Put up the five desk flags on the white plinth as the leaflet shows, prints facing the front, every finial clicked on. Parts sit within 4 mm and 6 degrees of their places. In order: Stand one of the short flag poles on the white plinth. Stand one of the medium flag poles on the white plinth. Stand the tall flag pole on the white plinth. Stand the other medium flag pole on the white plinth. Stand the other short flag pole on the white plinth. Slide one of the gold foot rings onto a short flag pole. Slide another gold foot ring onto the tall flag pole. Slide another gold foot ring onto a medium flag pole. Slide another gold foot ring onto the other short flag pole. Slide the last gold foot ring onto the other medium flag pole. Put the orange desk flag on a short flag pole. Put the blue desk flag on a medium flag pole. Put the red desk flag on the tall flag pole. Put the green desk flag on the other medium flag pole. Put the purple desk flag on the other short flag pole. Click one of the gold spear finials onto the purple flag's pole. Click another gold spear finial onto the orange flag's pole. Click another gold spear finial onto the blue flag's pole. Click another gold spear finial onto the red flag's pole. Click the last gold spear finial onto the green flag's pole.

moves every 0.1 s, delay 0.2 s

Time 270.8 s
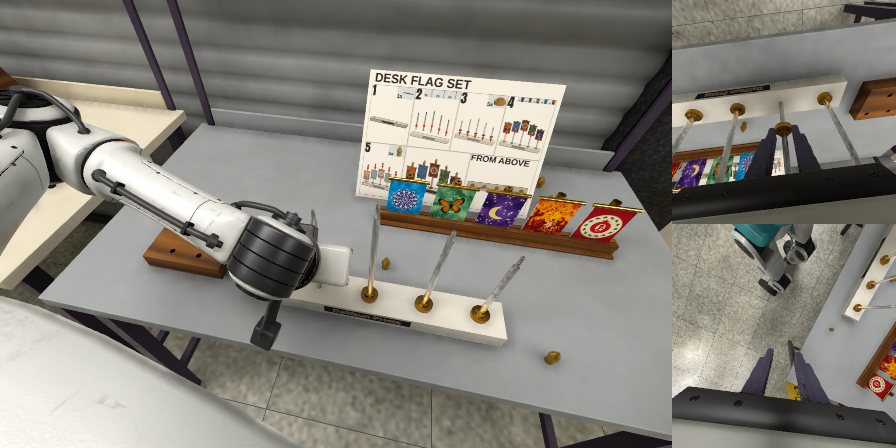C547 R608557244499600501492499600038e628523180 L494611331510582556402500518029e421545325 E525548

L500506500
L500505500
L500505499
L500506500
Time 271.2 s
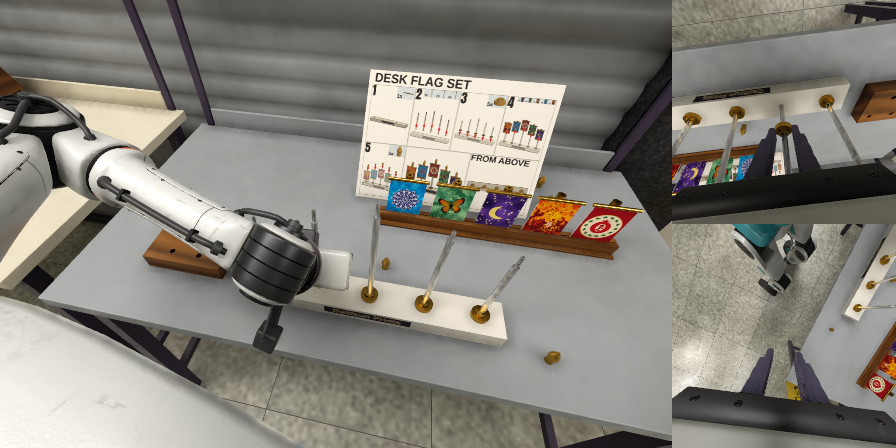C547 R608557244499600501492499600038e628523180 L495613331510582556402500518029e421547325 E525548

L501506500
L500505500e502500501
L500505500e501499501
L500505500
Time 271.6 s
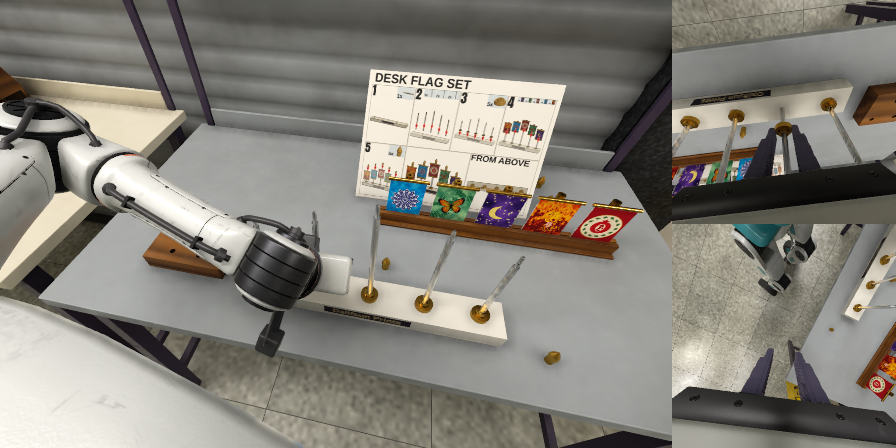C547 R608557244499600501492499600038e628523180 L495616331510582556402500518029e421548325 E525548

L500506500
L500506500
L500505500
L500505500
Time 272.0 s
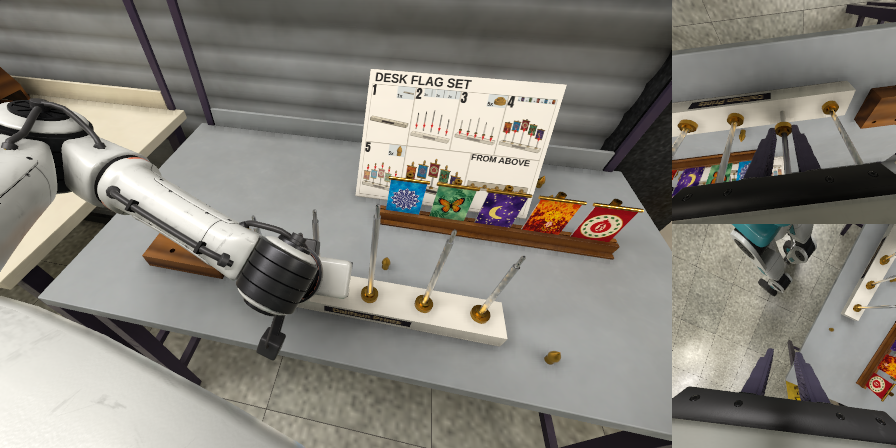C547 R608557244499600501492499600038e628523180 L495618331510582556402500518029e422548325 E525548

L500505500
L500505500
L500505500
L500505500
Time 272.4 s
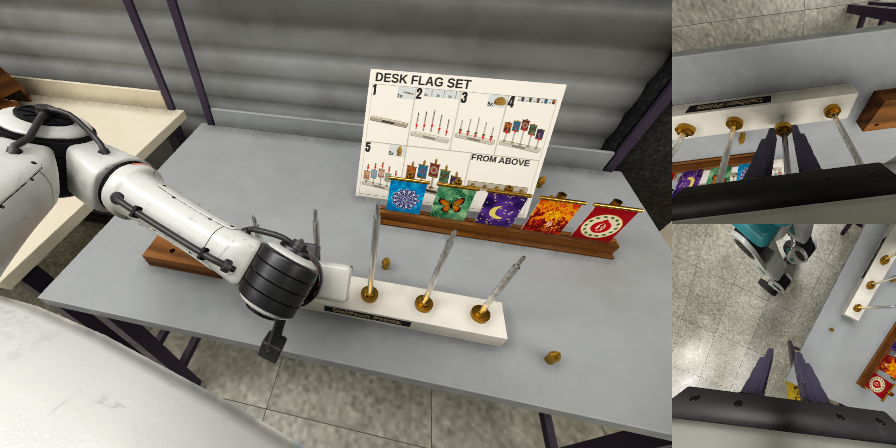C547 R608557244499600501492499600038e628523180 L495620331510582556402500518029e422550325 E525548

L500505500
L500505500
L500505500
L500505500
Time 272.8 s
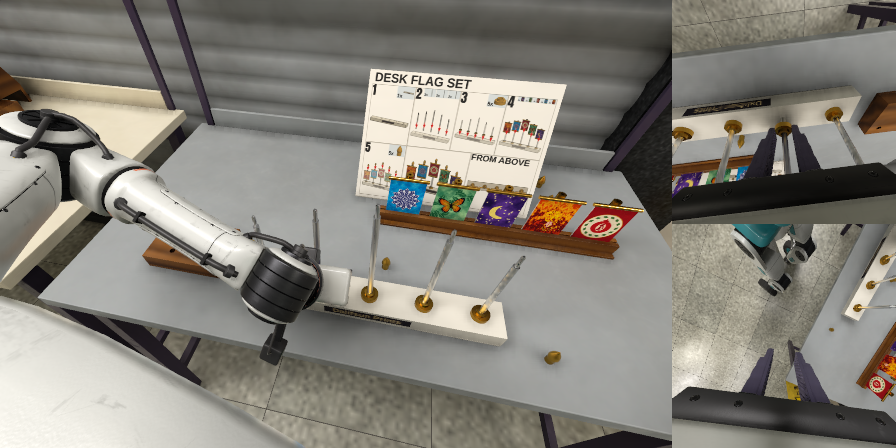C547 R608557244499600501492499600038e628523180 L495623331510582556402500518029e422551325 E525548

L500505501
L500505501
L500504500
L500504500
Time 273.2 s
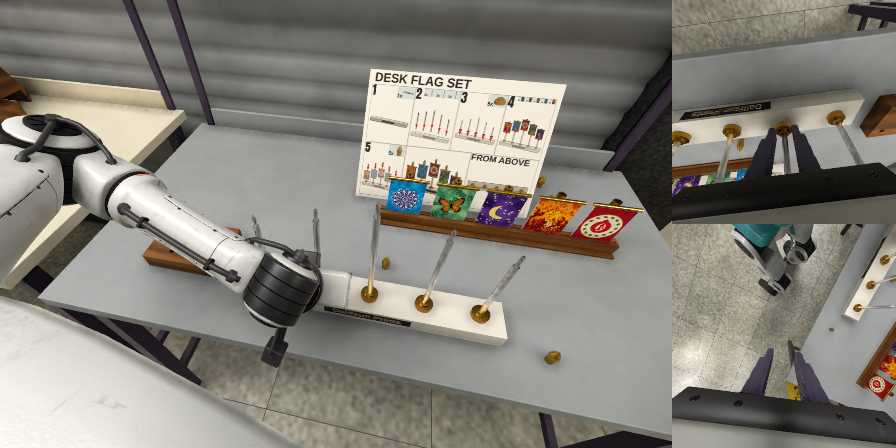C547 R608557244499600501492499600038e628523180 L495625331510582556402500518029e422552324 E525548

L500504500
L500503499
L500502499
L500502500
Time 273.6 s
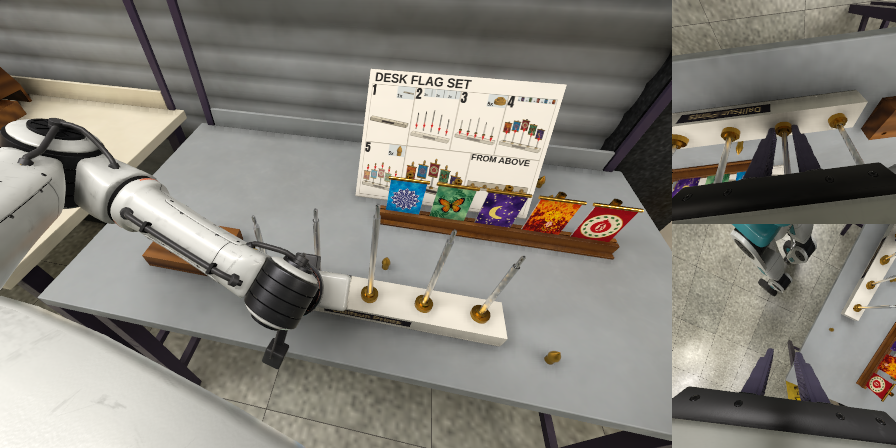C547 R608557244499600501492499600038e628523180 L495627331510582556402500518029e422553324 E525548

L500503500
L500500500
hold
hold
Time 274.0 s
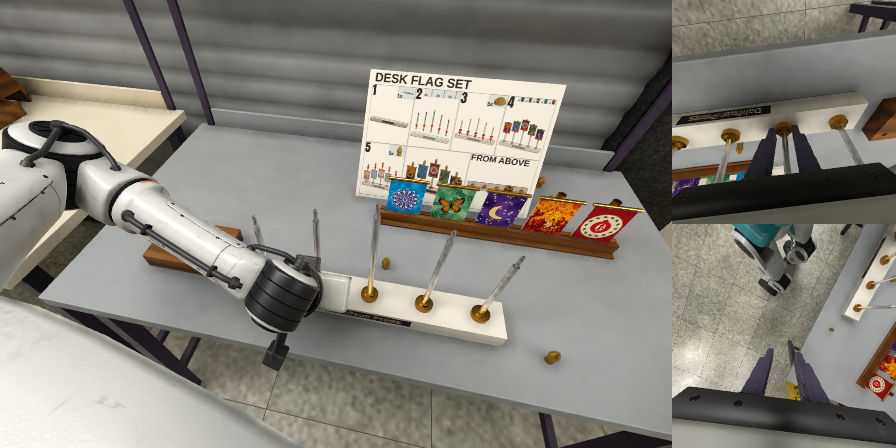C547 R608557244499600501492499600038e628523180 L495627331511582556402500518029e422554324 E525548

hold
hold
hold
hold
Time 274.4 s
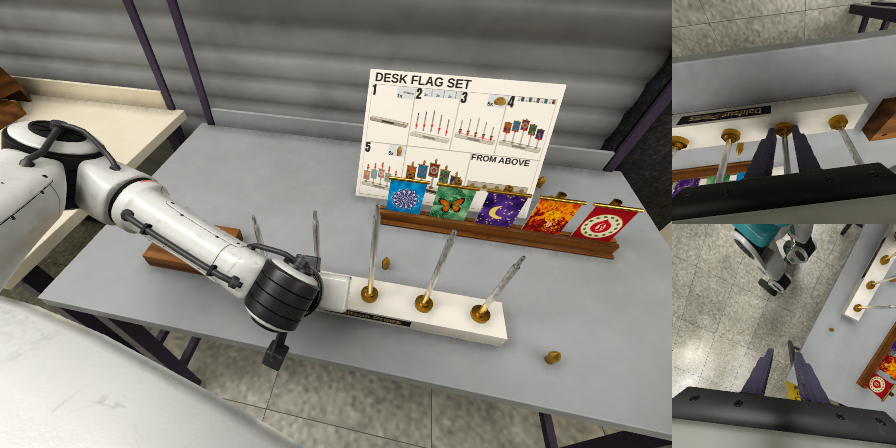C547 R608557244499600501492499600038e628523180 L495627331510582556402500518029e422554324 E525548

hold
L500500500500500500522
hold
hold
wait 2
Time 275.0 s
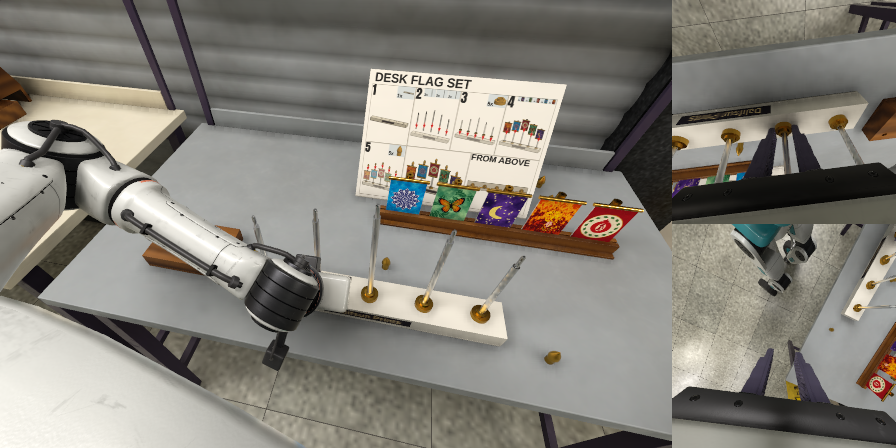C547 R608557244499600501492499600038e628523180 L495627331510582556402500518029e422554324 E525548

hold
hold
L500495499
L500489498
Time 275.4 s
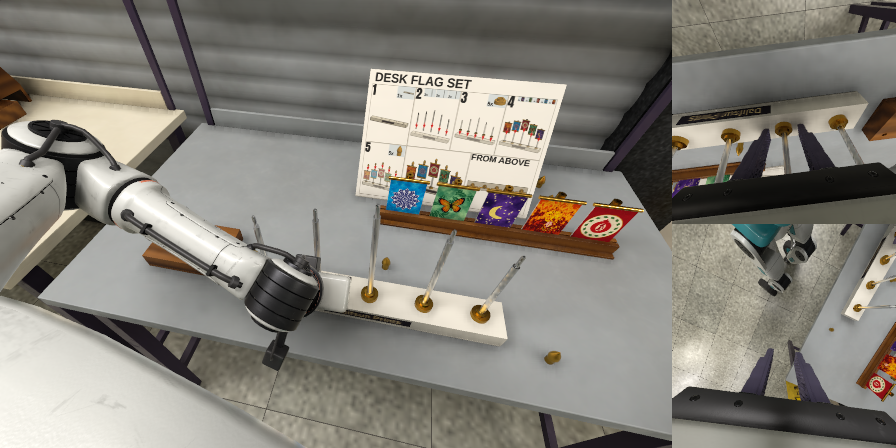C547 R608557244499600501492499600038e628523180 L495627331510582556402500518051e422554324 E525548

L500478497
L500468496500500500460
L500467497500499500460
L499472498499499500466e500484503
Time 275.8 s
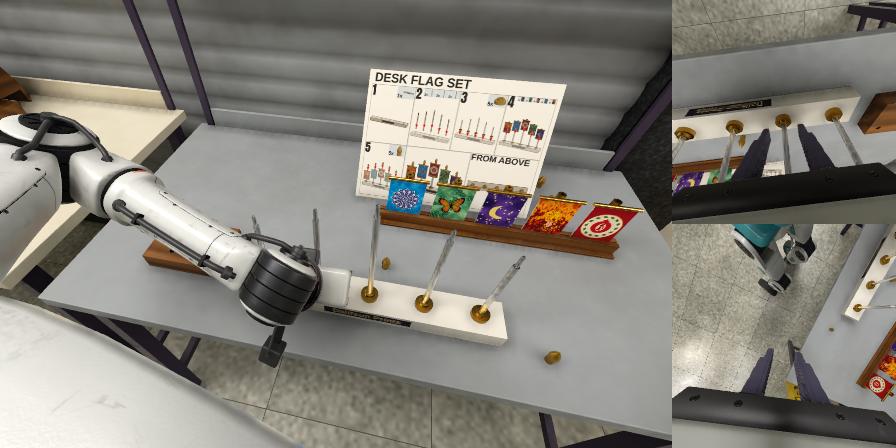C547 R608557244499600501492499600038e628523180 L495620330511582556402500518051e422552324 E525548

L499469500e498480503
L499461501499500500477e497478502
L499456501498500501500e497476502
L499453502498500501512e497474501
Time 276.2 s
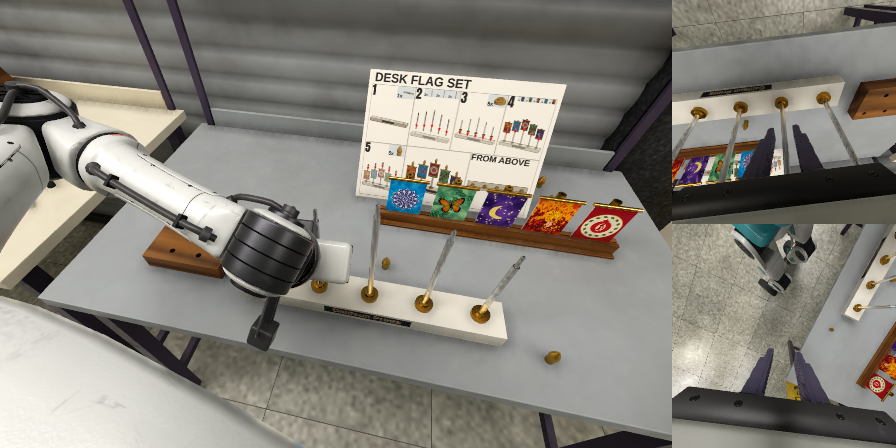C547 R608557244499600501492499600038e628523180 L494605329511583555402501518028e421544326 E525548

Re500499501 L499452502e498473500
L498453503499500500510
L497454505499501500500
L495457507499504500500
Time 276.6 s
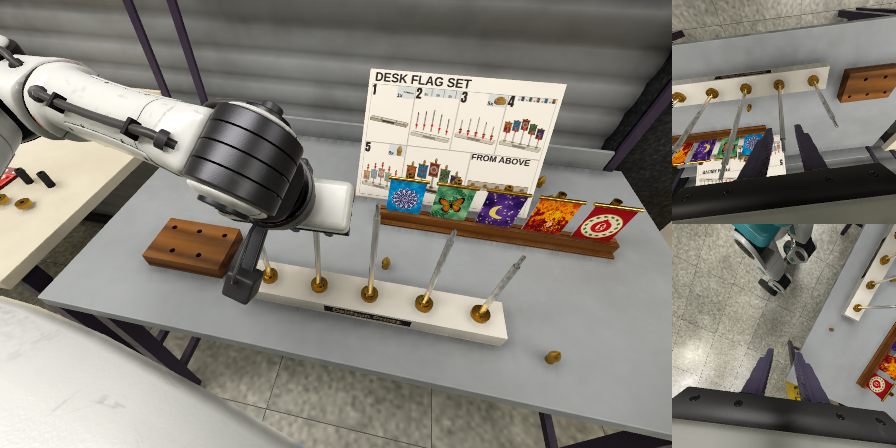C547 R608557244499600501492499600038e628523180 L494584330510584553402501518049e419533326 E525548

L490471511500509500500
L484487516501514500500
L481497519502516500500
L480500520502516499504
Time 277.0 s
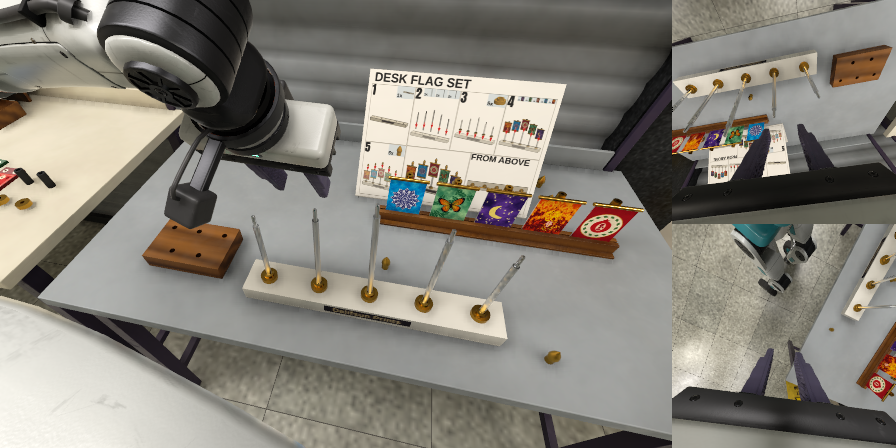C547 R608557244499600501492499600038e628523180 L490568334516585551404501528050e412526322 E525548

L479500520502516499500
L479500519502516499500
L480500517502516499500
L480501516502516499500
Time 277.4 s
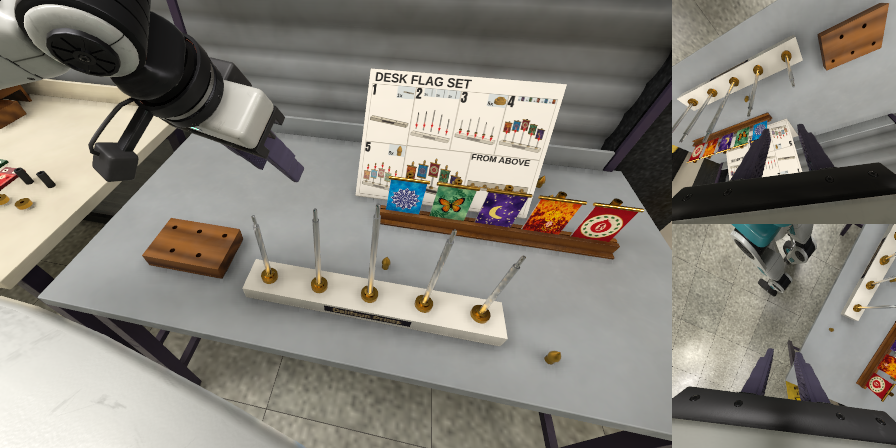C547 R608557244499600501492499600038e628523180 L481568342529583547414501551050e391530308 E525548

L480502516502516499497
L480503516502517498500
L480505516502517498500
L480506515502516498500
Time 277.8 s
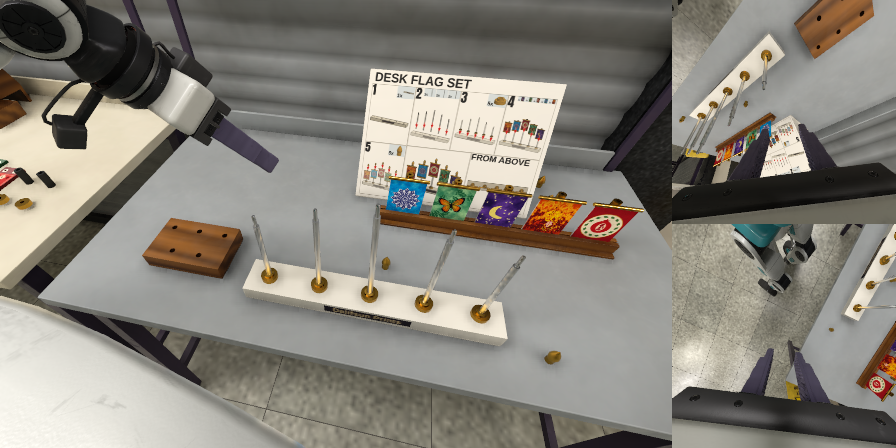C547 R608557244499600501492499600038e628523180 L473569350542581540430501571054e379532293 E525548

L480506515502516498500
L480506514502516498500
L481507514502516497500
L481508515502515497500
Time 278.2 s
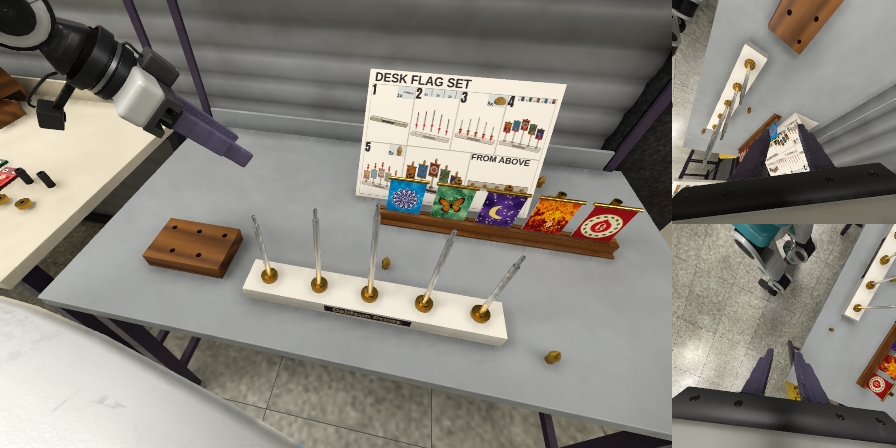C547 R608557244499600501492499600038e628523180 L464571357554578530450502586051e374532285 E525548

L483507513502514498500
L485505509502512499500
L489503506502509499500
L492502504501506499500
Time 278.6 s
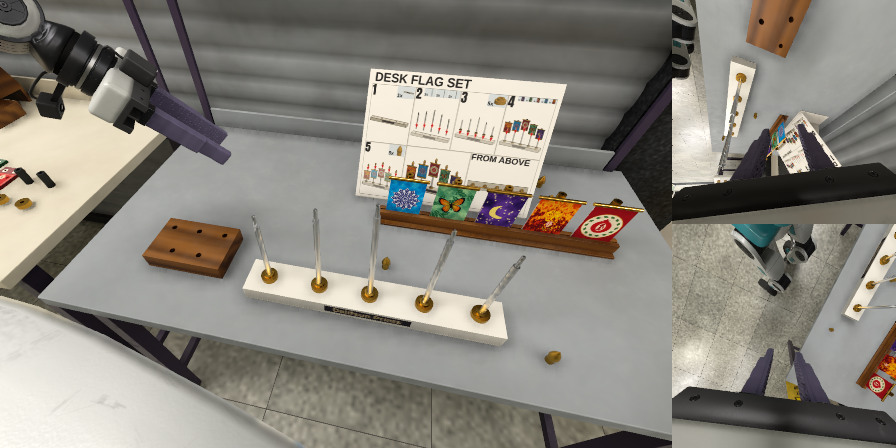C547 R608557244499600501492499600038e628523180 L456574362563575518471502596051e375533285 E525548

L496502502
L499501501
hold
hold
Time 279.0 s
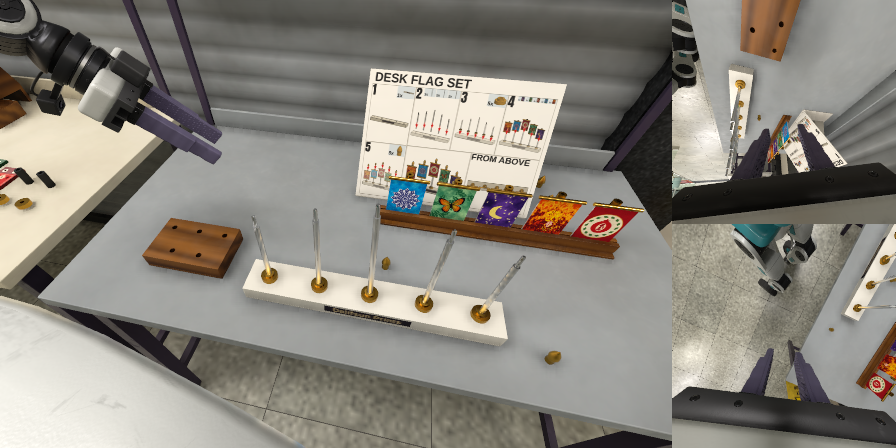C547 R608557244499600501492499600038e628523180 L453575364566574514478501598051e375533287 E525548

B501500501
B507500509
B518500525
L499501501 B531501542
R500501503 B541502554
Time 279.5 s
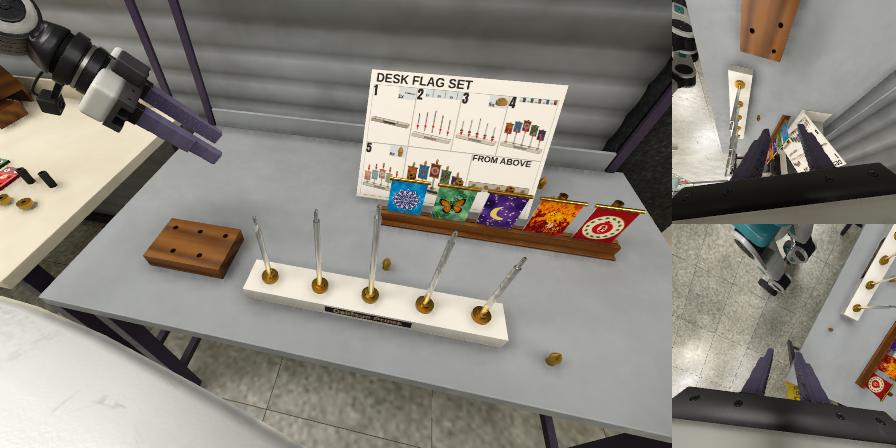C547 R608557244499600501492499600038e628523181 L453575364565574515478500597051e375533288 E525548

R500500503 B545503558
B543502556
B536501547
B524501532
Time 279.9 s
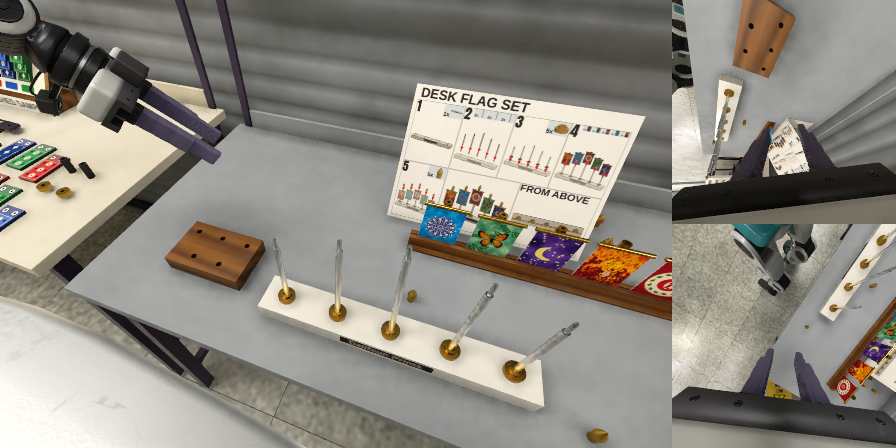C547 R608557245499600501492499600038e628523180 L452575364565574515477501597051e375533287 E525548

B510501514
R499499497 L500499499
hold
hold
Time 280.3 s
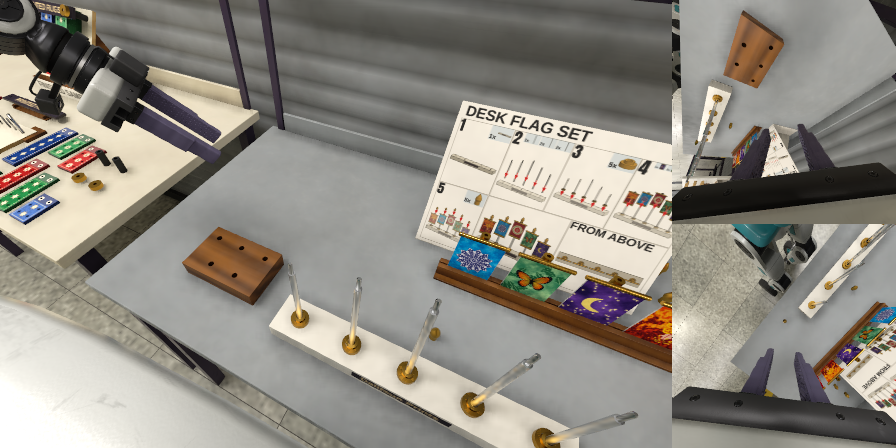C547 R608557245499600500492500600038e628523180 L452575364565574514478501597051e375533286 E525548

hold
L500500500
hold
hold
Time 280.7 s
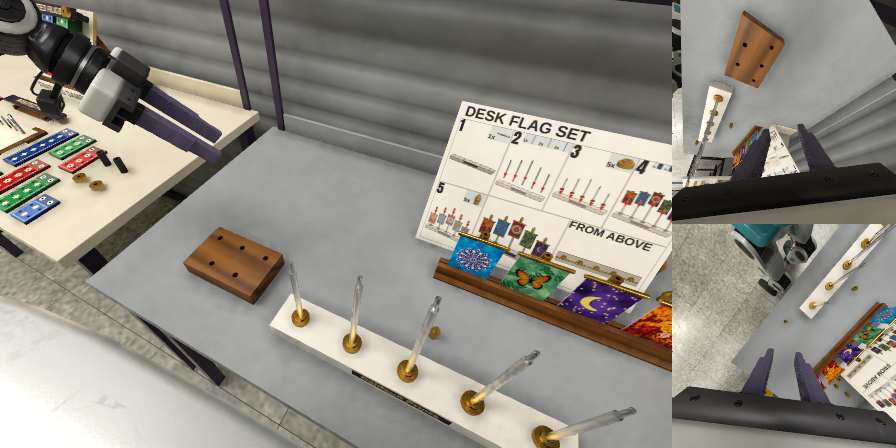C547 R608556244499600501492499600038e628523180 L453575364565574515478501597051e375533287 E525548

hold
E493502
E471506
E439513
E410518
